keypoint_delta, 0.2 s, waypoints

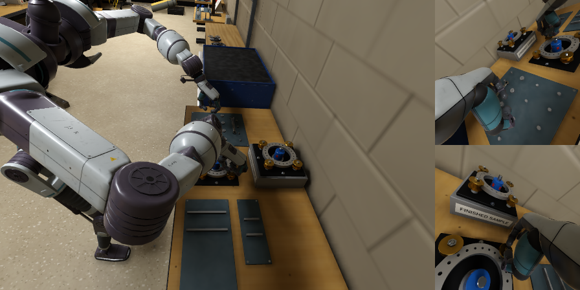R 121 703 612, 0 100 -1, 95 0 -33, 3, tips 24 41 133, 28 72 135, 9 56 80. L 8 650 1003, 0 100 0, -93 0 38, 9, tips 24 -37 133, 27 -79 135, 8 -54 93. Base. Camera 1554, 6 66 75, 100 -8 0

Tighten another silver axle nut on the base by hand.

R502500499493499488505500512t500496500i500503500m500500500 L500500499504500499495500503t500501500i500500500m500500500
